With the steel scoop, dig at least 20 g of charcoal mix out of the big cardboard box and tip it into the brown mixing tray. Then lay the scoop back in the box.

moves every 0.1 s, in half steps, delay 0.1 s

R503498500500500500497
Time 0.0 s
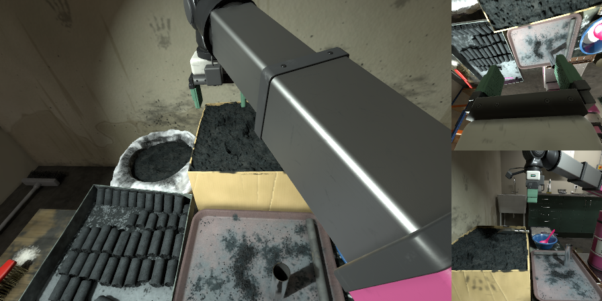C543 R490567365500600500600500490094e500522342

R513504499503500500500
R530514500504500499491
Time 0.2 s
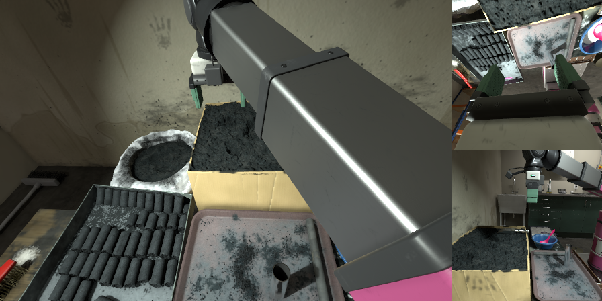C543 R490567365500600500600500490093e500522342

R555528499507500499500
R579540499510500499493
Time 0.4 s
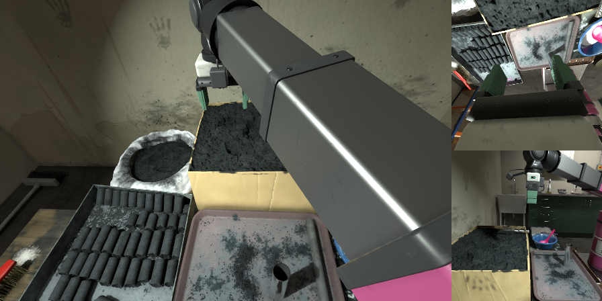C543 R493569365501600502600500490084e502523341

R595548499514500498500
R601550499516500500493
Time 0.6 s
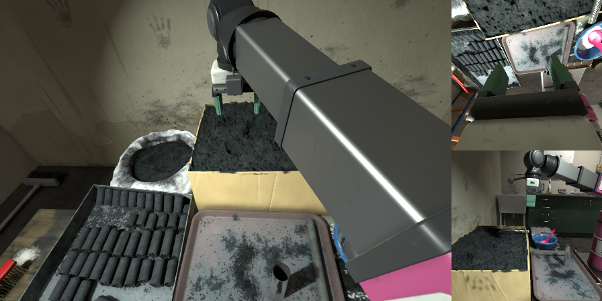C543 R502574365501600506600500490077e509527339

R601550499516500500500
R603550499514500498493
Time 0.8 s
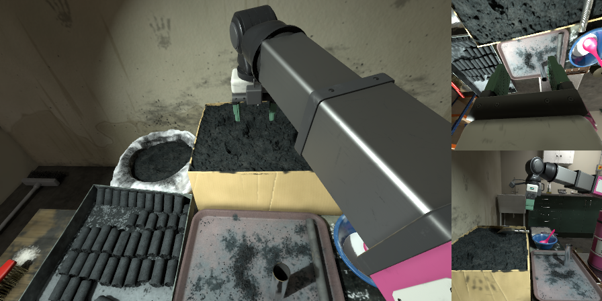C543 R512579365501599511600500490070e517532336

R603550499516500497500
R602552498516500497493
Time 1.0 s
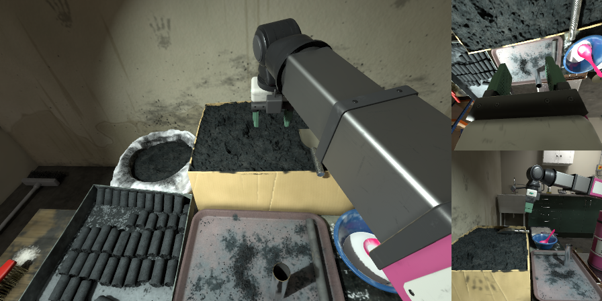C543 R522584365501599516600500490063e526537333

R601550499516500497500
R599550500514500498495
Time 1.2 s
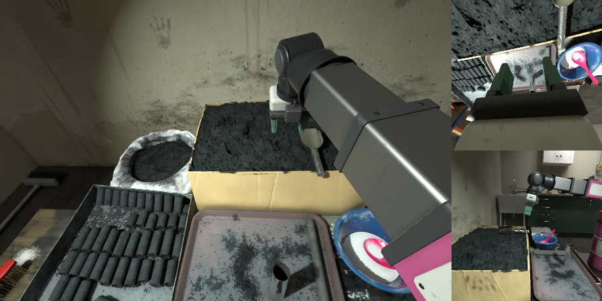C543 R532589365502598522600500490056e535542330

R595554502514500498500
R588558503514500498497
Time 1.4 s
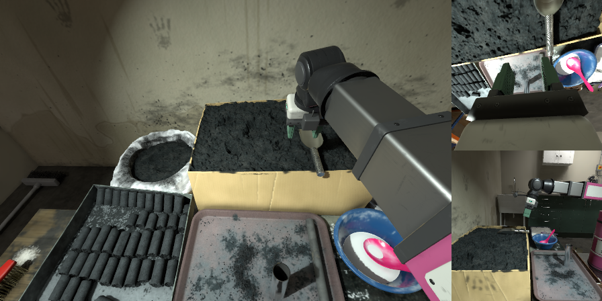C543 R542595365502596526600500490051e543547328

R573564510511500498500
R557570516507500499500
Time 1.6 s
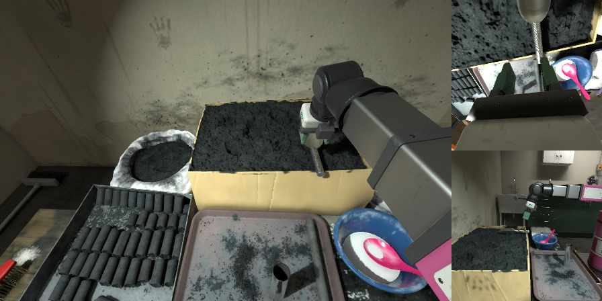C543 R550601365503595531600500491048e551553326

R536566519504500499500
R517558519
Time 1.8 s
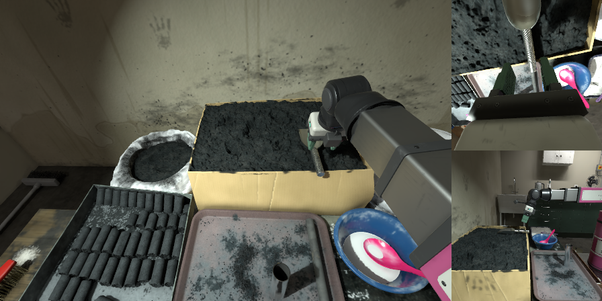C543 R556608367503594533600500491048e556559326

R506538513
R501516507
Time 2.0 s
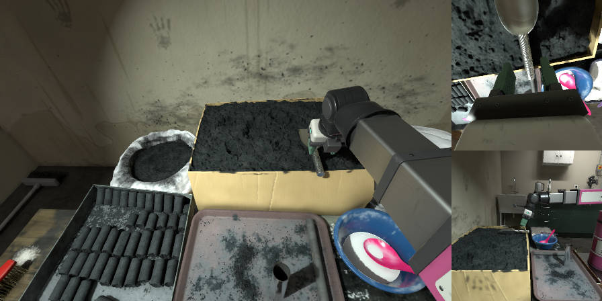C543 R557614369503594534600500491048e557565327

hold
R500498500
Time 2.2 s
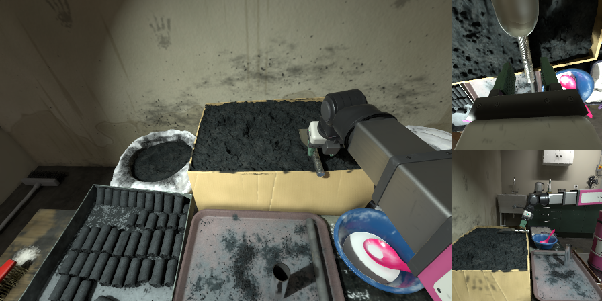C543 R557615369503594534600500491048e558567328

hold
R501502501501500501500
R501518510503500500500
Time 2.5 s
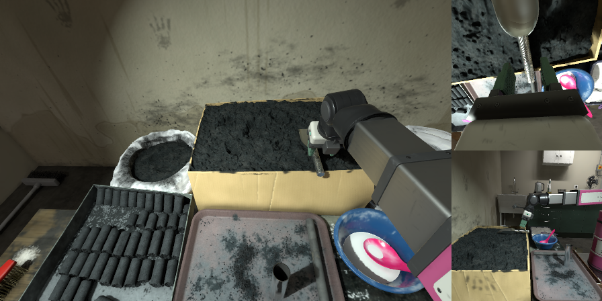C543 R557615369503594534600500491048e557567328

R500536516503498500500
R499546520503498500500
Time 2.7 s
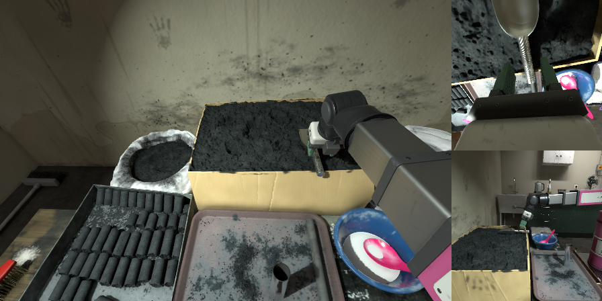C543 R557616370503594535600500491048e558568328

R499544520503498500500
R500540518
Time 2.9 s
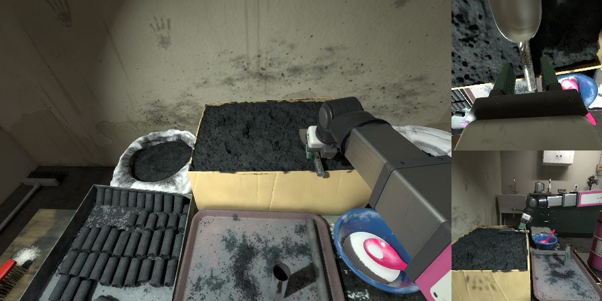C543 R557621372503593535600500492048e558572330

R502532514
R502520509
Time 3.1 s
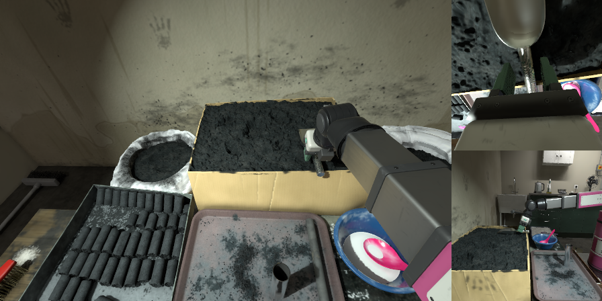C543 R556625374503593536600500492048e557576331

hold
hold
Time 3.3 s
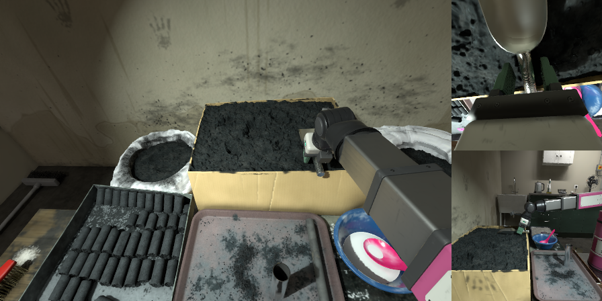C543 R557628375503593536600500492048e558578332

R501498499500500500460
R501498499500500500460
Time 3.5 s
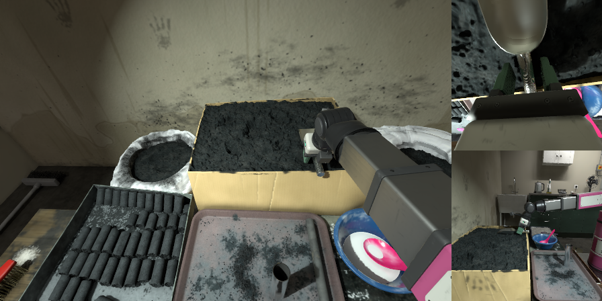C543 R557628375503593536600500492048e558578333

R500498500500500500460
R500498500500500500477
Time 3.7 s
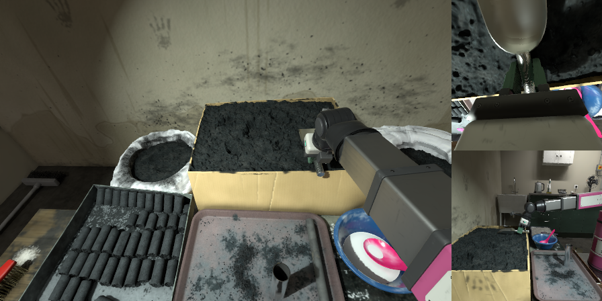C543 R557628375503593536600500492021e558578332

R497494500
R490480495496504501500
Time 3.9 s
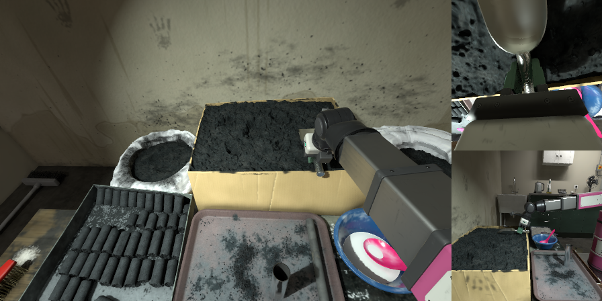C543 R557628375503593536600500492021e558578332

R478464493489508502500
R467446489479514503500
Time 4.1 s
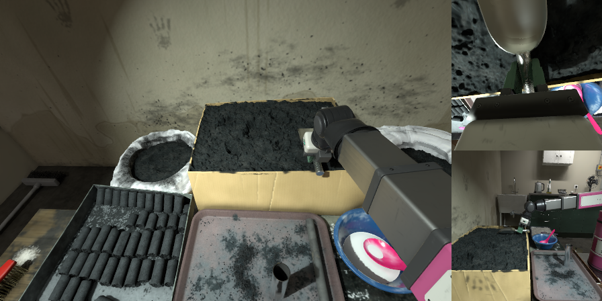C543 R555626374503594534600500490021e557577332

R457436487474516504500
R453438489470518505500
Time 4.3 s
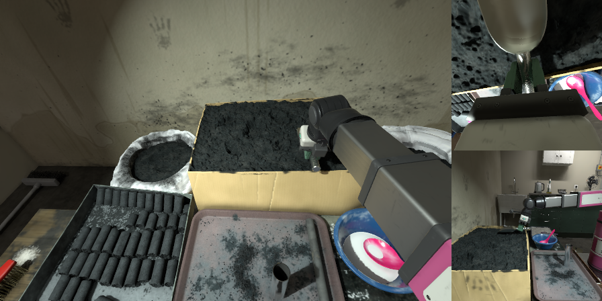C543 R552620373504596526599500485021e554572334

R454446493470518508500
R455452497468518509500
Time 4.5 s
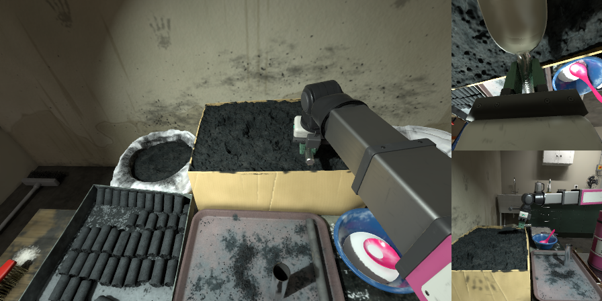C543 R547615372503599516598500479021e550566338

R457454500470518508500
R459456502468518509500
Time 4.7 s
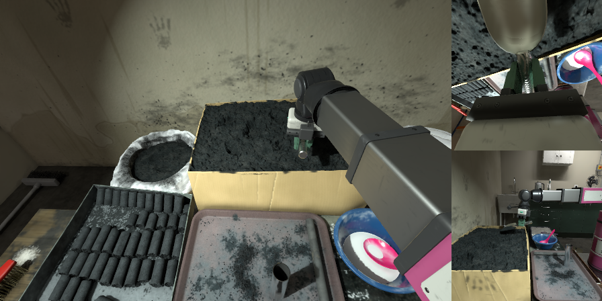C543 R544611371502600508597501474021e547561343

R463458503470518511500
R466458506471516512500
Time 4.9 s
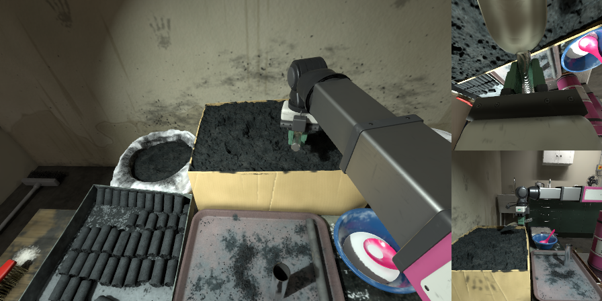C543 R538606371498600494594500467021e544557348

R470462508474516513500
R475468508478514511500
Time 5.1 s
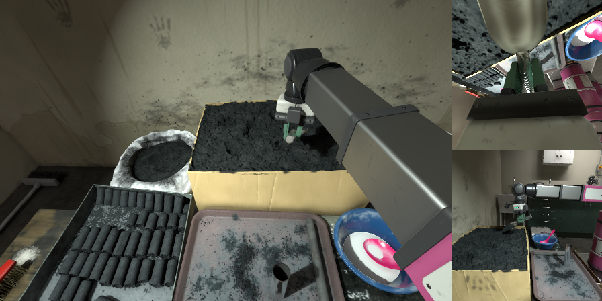C543 R535602372494599485592500462021e543554353

R484478506483510507500
R493488504
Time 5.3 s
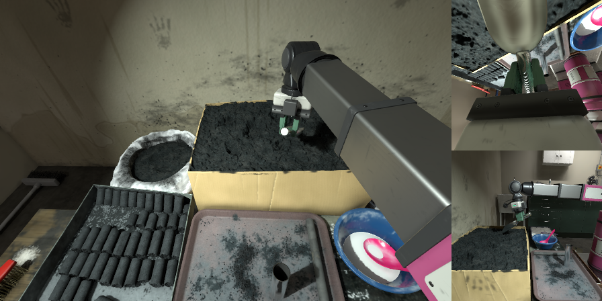C543 R532599373489597478590500457021e542552358

R499494501
hold
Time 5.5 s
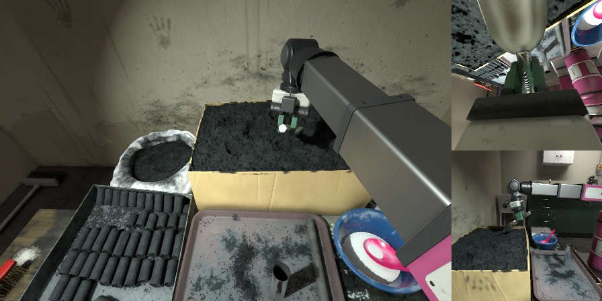C543 R532598373489596476590500456021e542551360

hold
R503500503
R509512516
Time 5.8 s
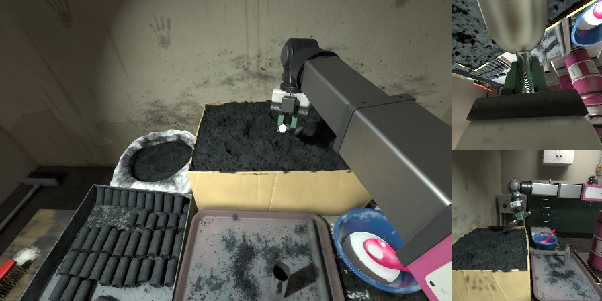C543 R532598373488596476590500456021e542551360

R515524532499500501500
R521536545
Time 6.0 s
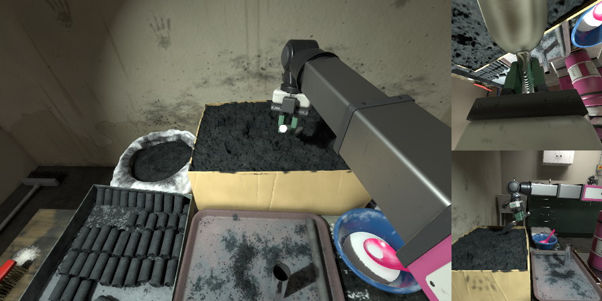C543 R533600375488596476590500456021e542552361

R525538550
R528542553
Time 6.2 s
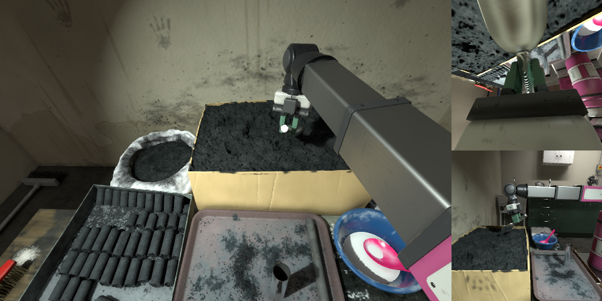C543 R535604379488596475590500456021e544555366

R526542554503500500500
R528544556506500498500
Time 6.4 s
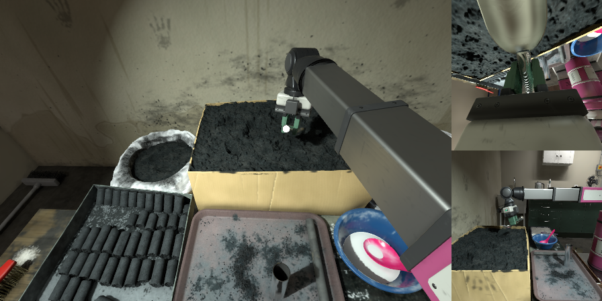C543 R537608385488596475590500456021e546559371

R528544556513500494500
R529544554520500490500
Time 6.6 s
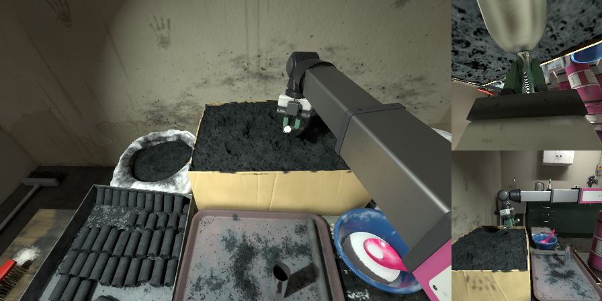C543 R540613390488597477590500456021e548563375

R527540551528500486500
R522528542534500484500
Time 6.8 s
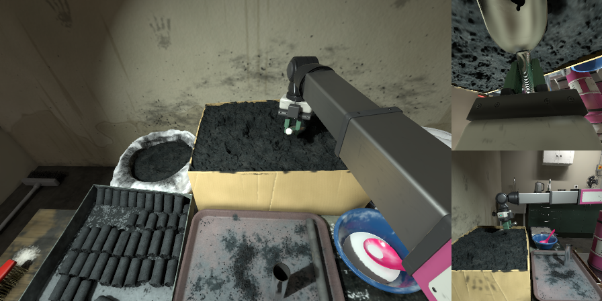C543 R543617395492598484590500456021e550566378

R515514529537500481500
R509496513539500481500
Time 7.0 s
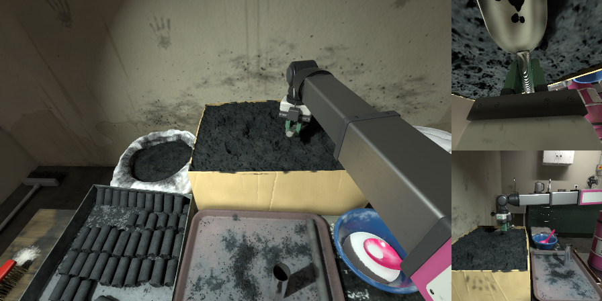C543 R544620399497600496590500456021e549569377

R501480499539500481500
R494466487538500482500
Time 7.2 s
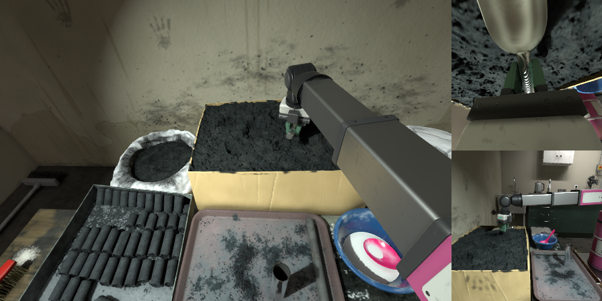C543 R545620400504600509590501457021e547569373

R487460477534500484500
R484462466523502487500
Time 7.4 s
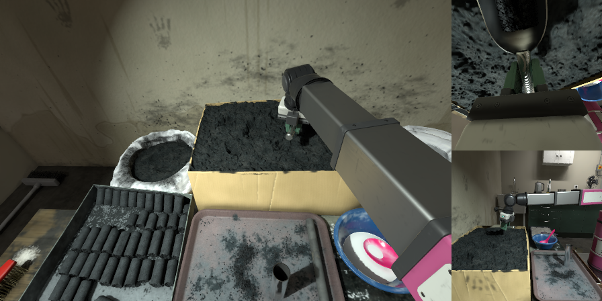C543 R544616399510597522590501457021e545567365

R482468462515500492500
R487480474507500496500
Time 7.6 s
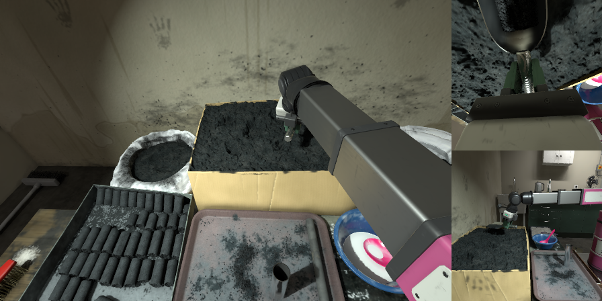C543 R543613395514595529590500456021e541565358

hold
hold
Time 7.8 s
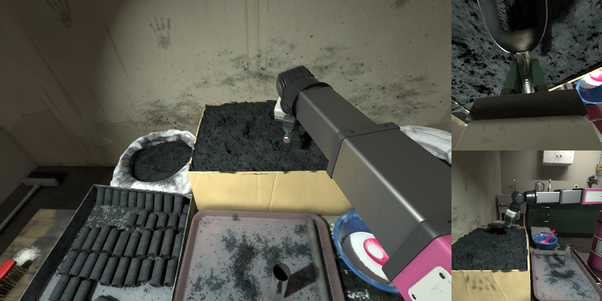C543 R541611393514594531590501457021e539564353

hold
hold
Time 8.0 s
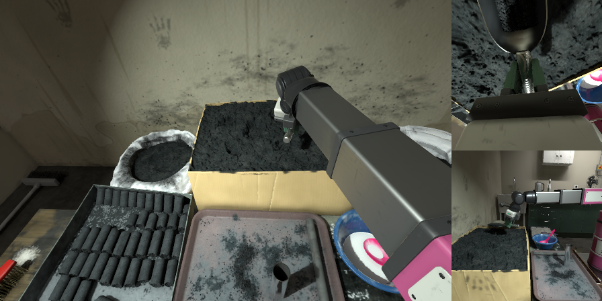C543 R541612393514594531590500456021e539564353

hold
R501496499
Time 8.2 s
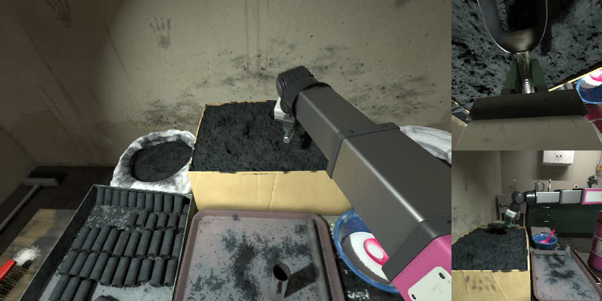C543 R541612393514594531590500456021e539564353

hold
hold
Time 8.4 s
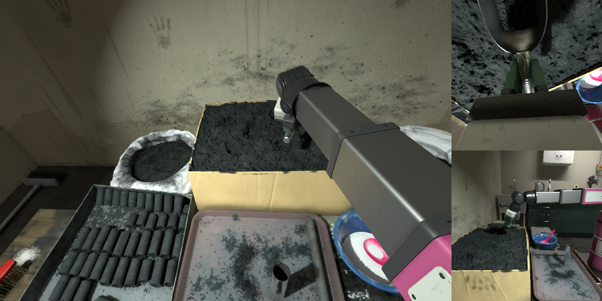C543 R541611393514594531590500456021e539564353

hold
hold
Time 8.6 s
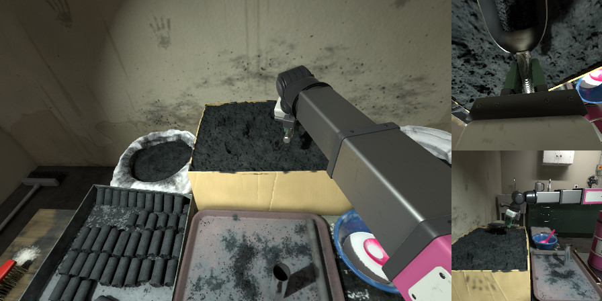C543 R541611393514594531590500456021e539563353

hold
R487496485500502500500
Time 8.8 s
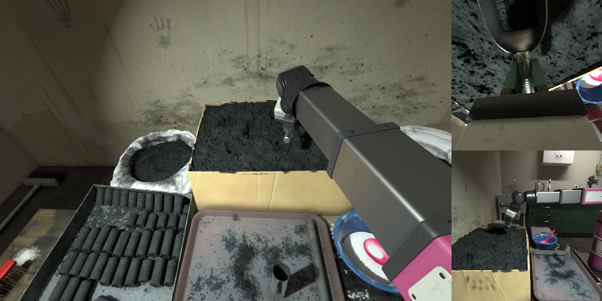C543 R541611393514594531590500456021e539563353

R470496466500506500500
R447498440500510500500
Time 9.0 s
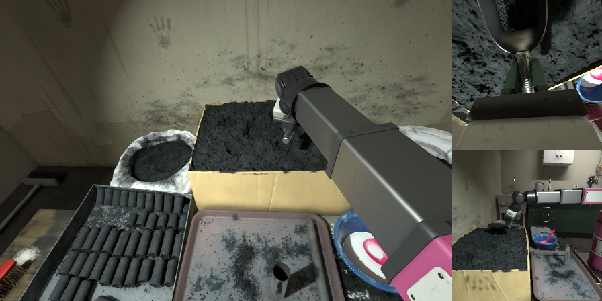C543 R540611391515594530590500455021e539563353

R431500425500514500500
R423500416500514500500
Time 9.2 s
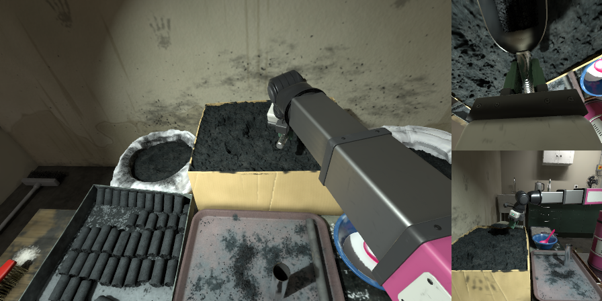C543 R534611385516594530588500452021e534563348

R422498414500514500500
R422498412499516501500
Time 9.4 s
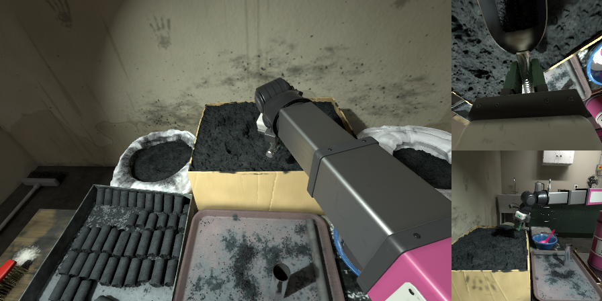C543 R526612376518594529585500448021e527564340

R422498412499516501500
R420498413499516501500
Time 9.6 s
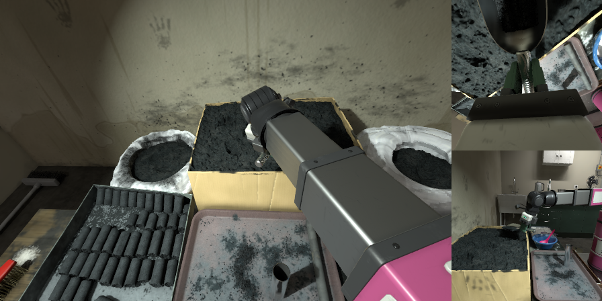C543 R519612367519594527582500443021e520563332

R422498414500516500500
R422498414500516500500
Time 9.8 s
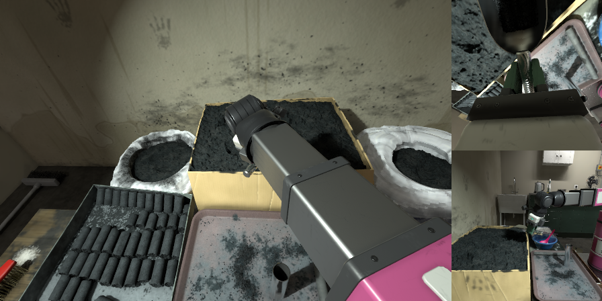C543 R511612358520594526579500438021e513563324

R423500413499516501500
R420500413497516503500
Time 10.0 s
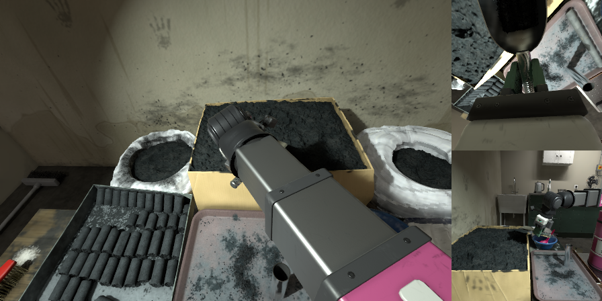C543 R503612349522594525575500434021e505564317

R420500413497516505500
R422502414492516509500
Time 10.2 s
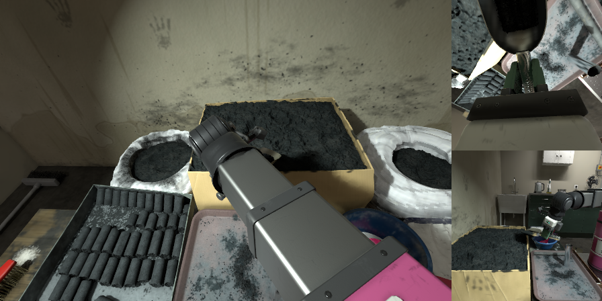C543 R495612340523595523571500430021e499564309

R426504416486516515500
R435508427480514523500
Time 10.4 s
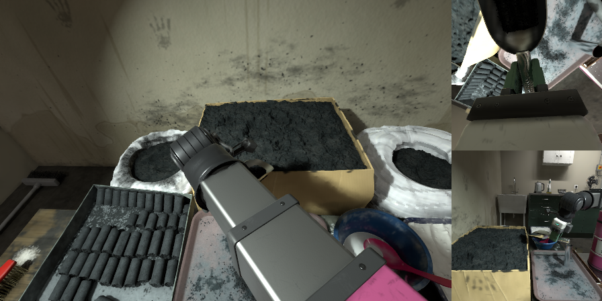C543 R487612332521596519567500426021e493563303

R444510437477512528500
R456512448475512533500
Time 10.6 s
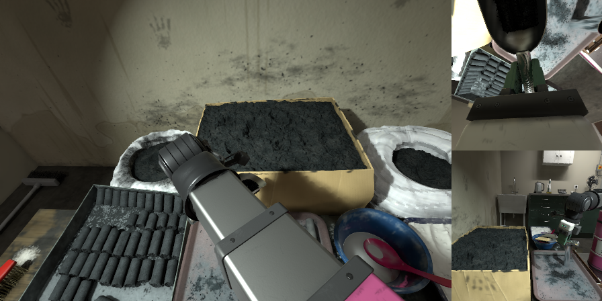C543 R481614324513598511563500423021e489563298

R463512455475512533500
R471514459477512534500
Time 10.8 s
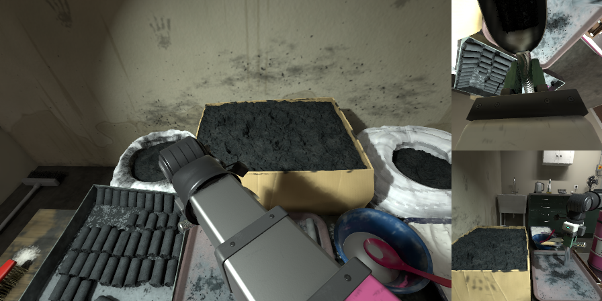C543 R477615319503600503560500420021e489564297

R473514460478510533500
R480516462480510534500
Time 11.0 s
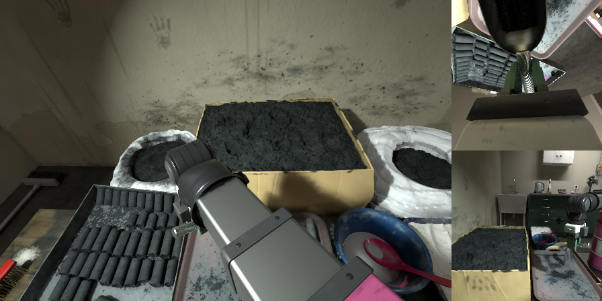C543 R474617315492600495557500418021e491565297

R482514465480510534500
R490510474480510534500
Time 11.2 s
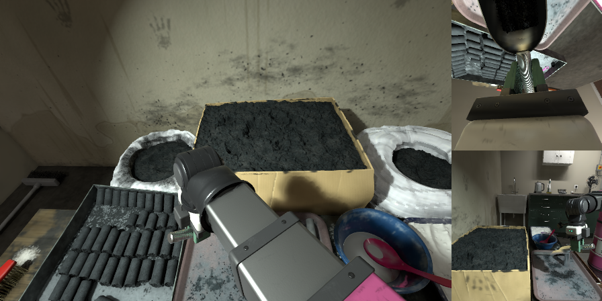C543 R472619311480597488554500416021e494568296

R497506481480508534500
R506500492481506536500
